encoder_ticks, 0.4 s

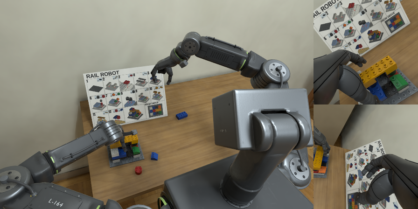R joints 118 31 -98 82 113 -64 1, 571 -59 335, 0 0 -100, 64 77 0, 41, tips 13 13 105, 20 66 105, 5 67 105, -8 34 55, -18 33 50. L joints 96 58 -103 125 55 -57 77, 492 147 119, -2 -21 -98, -100 9 0, 81, tips 13 10 103, 20 -88 105, 6 -88 105, -8 -34 56, -18 -33 50. Torso joints 641. Base. Camera -57 245 789, 70 -32 -64, -38 -92 4
3396,2405,935,2979,3329,1325,2058,41,13,13,105,20,66,105,5,67,105,-8,34,55,-18,33,50,3138,2712,879,3470,2679,1397,2927,81,13,10,103,20,-88,105,6,-88,105,-8,-34,56,-18,-33,50,641,0,0,2048

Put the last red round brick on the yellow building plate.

3396,2405,935,2980,3329,1325,2058,41,13,13,105,19,66,105,5,67,105,-8,34,55,-18,33,49,3171,2761,875,3486,2844,1495,2591,66,13,-2,105,20,-80,106,6,-82,105,-8,-34,55,-17,-33,49,641,0,0,2048
